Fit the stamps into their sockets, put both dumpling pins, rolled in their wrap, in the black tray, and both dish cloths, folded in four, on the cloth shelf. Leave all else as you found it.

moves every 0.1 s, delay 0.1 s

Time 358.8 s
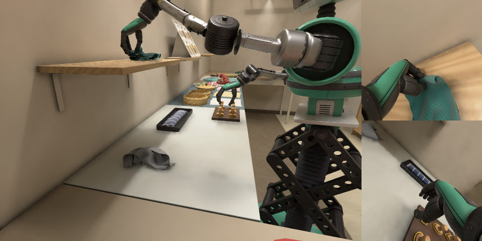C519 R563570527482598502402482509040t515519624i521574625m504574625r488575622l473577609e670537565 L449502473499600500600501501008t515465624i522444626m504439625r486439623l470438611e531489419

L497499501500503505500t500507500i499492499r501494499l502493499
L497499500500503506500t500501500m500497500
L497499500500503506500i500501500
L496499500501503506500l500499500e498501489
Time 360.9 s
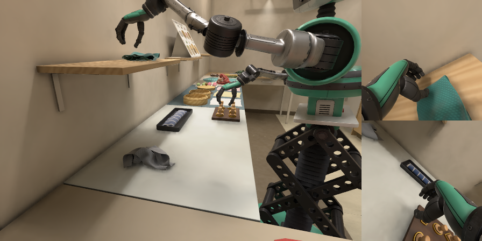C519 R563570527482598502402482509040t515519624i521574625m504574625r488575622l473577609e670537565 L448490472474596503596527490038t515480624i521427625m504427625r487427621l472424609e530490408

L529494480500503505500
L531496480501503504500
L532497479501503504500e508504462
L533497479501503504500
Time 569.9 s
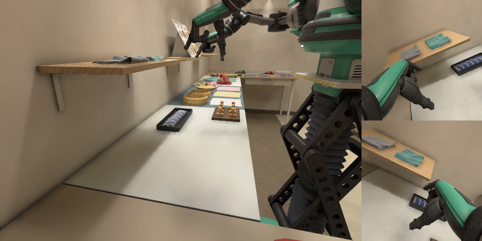C519 R533507491483595476404489525071t515488623i515606624m506543574r490540566l479539560e631463551 L518498413496593536596514474071t515513623i515398625m507456574r490460566l479461560e573480312

hold
hold
hold
hold
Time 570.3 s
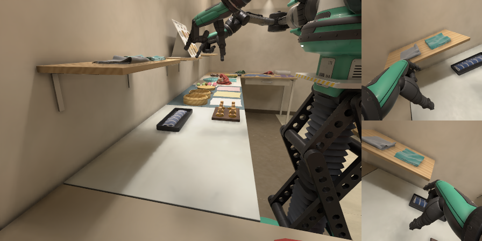C519 R533507491483595476404489525071t515488623i515606624m506543574r490540566l479539560e631463550 L518498413496593536596514474071t515513623i515398625m507456574r490460566l479461560e573480312

hold
hold
hold
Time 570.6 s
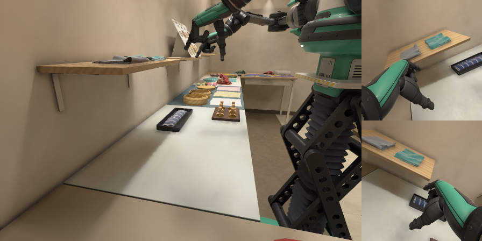C519 R533507491483595476404489525071t515488623i515606624m506543574r490540566l479539560e631463550 L518498413496593536596514474071t515513623i515397625m507456574r490460566l479461560e573480312

hold
hold
hold
hold
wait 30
done
